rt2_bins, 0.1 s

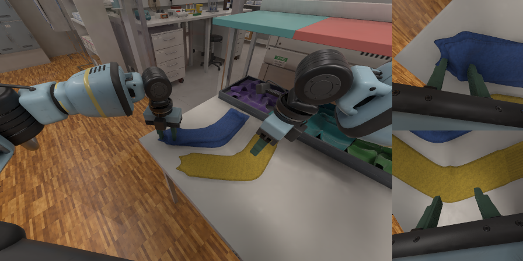R 498 -136 892, 9 11 -99, 76 -64 0, 60. L 553 167 816, 0 0 -100, 1 -100 0, 38. Base. Head 9 46. Camera 225 12 1204, 69 10 -72, 15 -99 0

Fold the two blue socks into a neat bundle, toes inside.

0 128 128 128 128 128 128 117 128 127 128 128 128 128 185 128 128 128 128 128
